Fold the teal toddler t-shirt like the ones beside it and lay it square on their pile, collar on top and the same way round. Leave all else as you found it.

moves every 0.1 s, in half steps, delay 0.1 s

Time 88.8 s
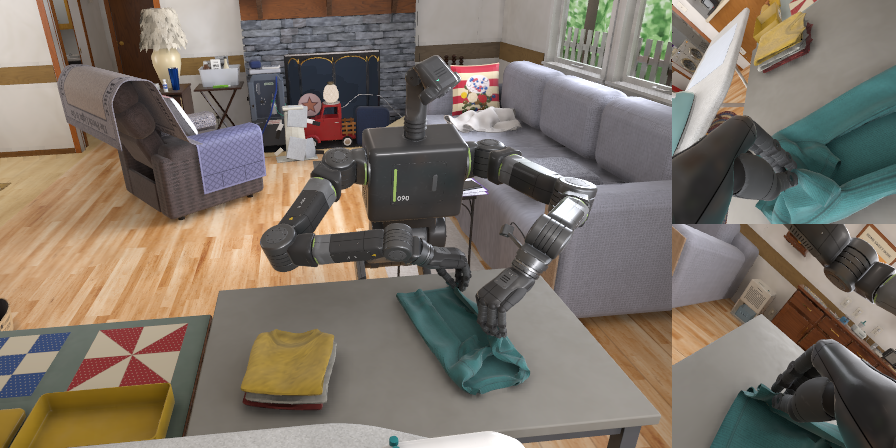C525 R567677533535593509591464522000t514540625i522553626m503551627r487547622l472549609e456654545 L571668473500600500594500535000t515462626i521448626m505449626r487453621l472451609e634628544

R487504499502500491500 L469516494499514498500
R487506499502500491500 L468520496500514500500
R489508499502500491500 L470522495498514501500
R492508500502500493500 L474522496498512501500
R492506500503500495500 L481518497500510500500
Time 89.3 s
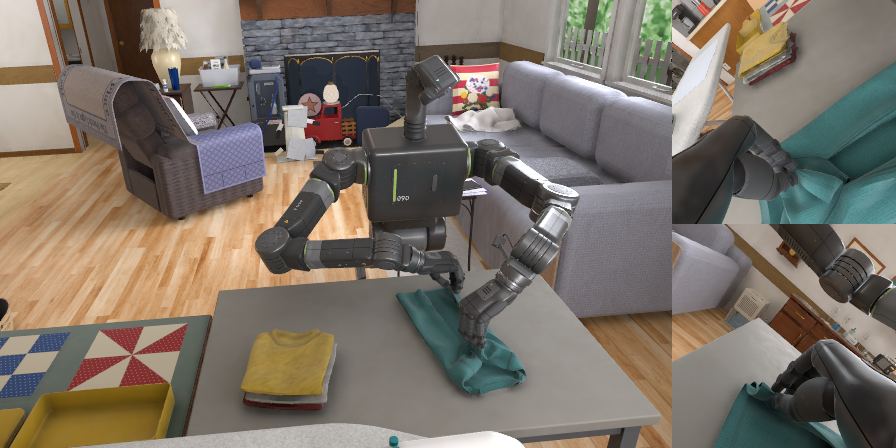C525 R564679532542590510587457522000t514540625i522553626m503551627r487547622l472549609e453658549 L563673471500600500598500521000t515462626i521448626m505449626r487453621l472451609e623630541

R494504500501500496500 L483516498500508500500
R496504501501500496500 L487512499500506500500
R498502501 L492510502500504500500
L497504503
hold
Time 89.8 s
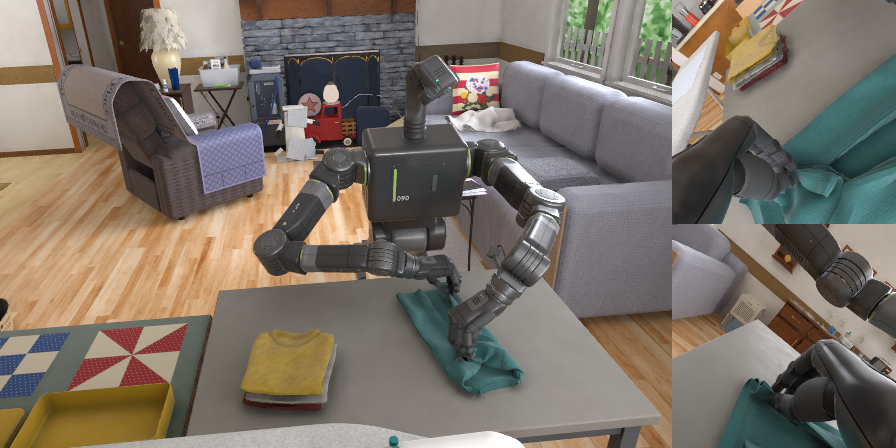C525 R562680532545588511586453521000t514540625i522553626m503551627r487547622l472549609e452660551 L559678470500600500599500516000t515462626i521448626m505449626r487453621l472451609e617632540

hold
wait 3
R503498503 L504496501
hold
hold
L501498504
